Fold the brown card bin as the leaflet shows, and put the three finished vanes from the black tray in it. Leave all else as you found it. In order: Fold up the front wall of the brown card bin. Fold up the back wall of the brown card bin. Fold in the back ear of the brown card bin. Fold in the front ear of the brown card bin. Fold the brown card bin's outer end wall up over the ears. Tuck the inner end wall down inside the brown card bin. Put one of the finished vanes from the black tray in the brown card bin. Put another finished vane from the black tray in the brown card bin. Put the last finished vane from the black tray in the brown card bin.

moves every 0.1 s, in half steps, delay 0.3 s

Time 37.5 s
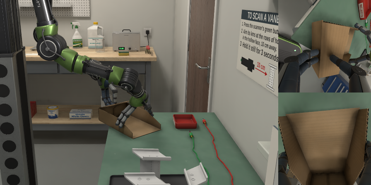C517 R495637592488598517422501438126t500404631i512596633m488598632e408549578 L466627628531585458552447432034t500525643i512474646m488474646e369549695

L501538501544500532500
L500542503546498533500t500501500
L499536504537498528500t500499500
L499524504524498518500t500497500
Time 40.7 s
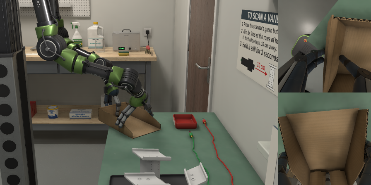C517 R494637592488598517422501438126t500404631i512596633m488597632e408550578 L464638630501600498561498421036t500546645i512493647m488493647e385550688

L497500500496500496500
L497500500496500496500t500494500i500503499m500503499
L499498501494500497500t500493500i500504499m500504499
Lt500493500i500505499m500505499
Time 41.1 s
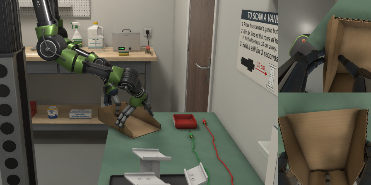C517 R494637592488598517422501438126t500404631i512596633m488597632e408550578 L464638630503600496561494421031t500543645i512494645m488494645e384550689

Lt500492499i500506498m500506498
Lt500491499i500507498m500507498
Lt500490499i500508497m500508497
Lt500490499i500509497m500509497
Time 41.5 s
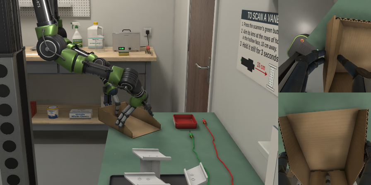C517 R494637592488598517422501438126t500404631i512596633m488597632e408550578 L464638630505600493561492421028t500540645i512495646m488495646e383550689

Lt500490499i500511496m500511496
Lt500490498i500511495m500511495
Lt500489498i500512495m500512495
Lt500488498i500512495m500512495
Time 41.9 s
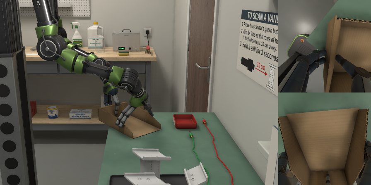C517 R494637592488598517422501438126t500404631i512596633m488597632e408550578 L464638630505600493561492421020t500535645i512497646m488498646e382550689

Lt500487497i500513494m500513494
hold
Lt500486497i500514493m500514493
L500498497t500485497
Lt500484496m500515492
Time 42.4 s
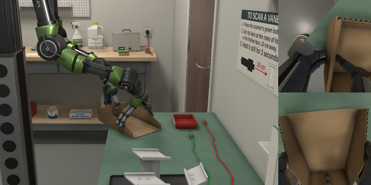C517 R495637592488598517422501438126t500404631i512596633m488597632e408549578 L464638631505600493561492421018t500534645i512499646m488499646e382550689

Lt500483496i500515492
hold
Lt500482495i500516491m500516491
hold
Lt500481495i500517491m500517490
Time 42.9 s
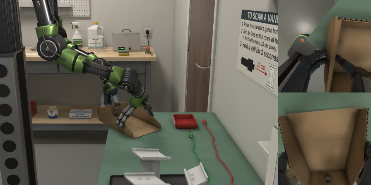C517 R495637592488598517422501438126t500404631i512596633m488597632e408549578 L464638631505600493561492421016t500533645i512499646m488500646e382550689

Lt500480495m500518490
Lt500479494i500518490m500519489
hold
Lt500477493i500519489m500520488
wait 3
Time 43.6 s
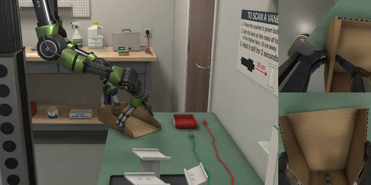C517 R495637592488598517422501438126t500404631i512596633m488597632e408549578 L464638630505600493561492421016t500533644i512500646m488500646e382550689

hold
hold
hold
hold
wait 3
